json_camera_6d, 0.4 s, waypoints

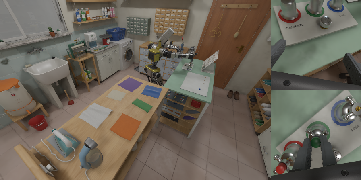R 973 -503 1951, 13 89 43, -85 33 -42, 18. L 867 -598 2104, 33 93 -15, -90 27 -34, 110. Base. Camera 1797, 1 -78 -63
{"right": {"position": [0.973, -0.503, 1.951], "rotation": [0.514, 0.313, -0.799, -0.848, 0.328, -0.417], "gripper": 0.018}, "left": {"position": [0.867, -0.598, 2.104], "rotation": [0.278, -0.250, -0.928, -0.900, 0.268, -0.342], "gripper": 0.110}, "base": [0.000, 0.000, 0.000]}

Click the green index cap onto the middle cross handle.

{"right": {"position": [0.974, -0.500, 1.954], "rotation": [0.514, 0.313, -0.799, -0.848, 0.330, -0.416], "gripper": 0.008}, "left": {"position": [0.867, -0.598, 2.104], "rotation": [0.278, -0.250, -0.928, -0.900, 0.269, -0.342], "gripper": 0.110}, "base": [0.000, 0.000, 0.000]}
